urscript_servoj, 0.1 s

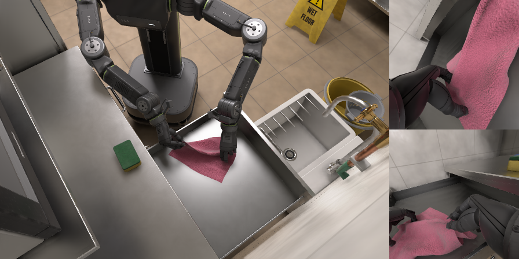R joints 80 -15 -94 47 -130 28 -79, 611 285 78, 1 76 -66, 100 2 3, 0, tips 13 32 106, 19 41 105, 7 41 107, -8 36 47, -18 35 43. L joints 98 69 -117 86 66 -38 30, 583 459 13, 2 17 -99, -100 0 -2, 60, tips 12 -3 105, 19 -75 105, 5 -75 105, -8 -33 56, -18 -33 50. Torso joints 518. Camera 1042 416 1141, -42 -8 -90, -18 98 0
servoj([1.3950, -0.2633, -1.6474, 0.8196, -2.2698, 0.4802, -1.3841]) # right
rq_move(255) # right
set_thumb([0.013, 0.032, 0.106]) # right
set_index([0.019, 0.041, 0.105]) # right
set_middle([0.007, 0.041, 0.107]) # right
set_ring([-0.008, 0.036, 0.047]) # right
set_little([-0.018, 0.035, 0.043]) # right
servoj([1.7091, 1.1959, -2.0449, 1.4952, 1.1492, -0.6663, 0.5245]) # left
rq_move(66) # left
set_thumb([0.012, -0.003, 0.105]) # left
set_index([0.019, -0.075, 0.105]) # left
set_middle([0.005, -0.075, 0.105]) # left
set_ring([-0.008, -0.033, 0.056]) # left
set_little([-0.018, -0.033, 0.050]) # left
set_torso([0.518])

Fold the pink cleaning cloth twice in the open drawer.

servoj([1.3946, -0.2658, -1.6479, 0.8147, -2.2657, 0.4787, -1.3884]) # right
set_thumb([0.014, 0.052, 0.098]) # right
set_index([0.017, 0.033, 0.101]) # right
set_middle([0.004, 0.031, 0.101]) # right
set_ring([-0.008, 0.035, 0.048]) # right
set_little([-0.018, 0.034, 0.043]) # right
servoj([1.7022, 1.1939, -2.0464, 1.4899, 1.1476, -0.6576, 0.5260]) # left
rq_move(31) # left
set_thumb([0.012, 0.005, 0.104]) # left
set_index([0.019, -0.083, 0.105]) # left
set_middle([0.005, -0.083, 0.105]) # left
set_little([-0.018, -0.033, 0.049]) # left
